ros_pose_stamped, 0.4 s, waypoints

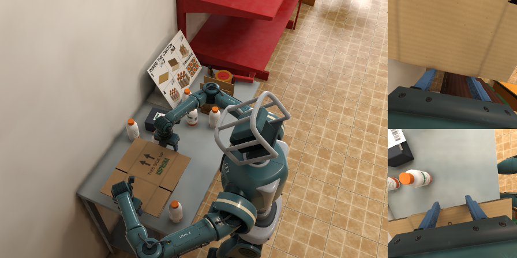R 457 -94 1057, 0 -15 -99, -100 4 0, 61. L 470 258 1037, 0 -11 -99, -100 4 0, 71. Base. Camera -55 773 2432, 25 -58 -78, -92 -39 -1
right_pose: {position: {x: 0.4574, y: -0.0942, z: 1.0574}, orientation: {x: 0.691, y: -0.718, z: 0.054, w: 0.055}}
right_gripper: {position: 0.0608}
left_pose: {position: {x: 0.4703, y: 0.2579, z: 1.0370}, orientation: {x: 0.693, y: -0.719, z: 0.037, w: 0.038}}
left_gripper: {position: 0.0714}
base: {forward: 0.0000, left: 0.0000, turn_left: 0.000}

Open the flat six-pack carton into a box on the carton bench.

right_pose: {position: {x: 0.4564, y: -0.0868, z: 1.0585}, orientation: {x: 0.695, y: -0.716, z: 0.048, w: 0.046}}
right_gripper: {position: 0.0607}
left_pose: {position: {x: 0.4704, y: 0.2499, z: 1.0390}, orientation: {x: 0.693, y: -0.718, z: 0.045, w: 0.045}}
base: {forward: -0.0163, left: -0.0078, turn_left: 0.000}
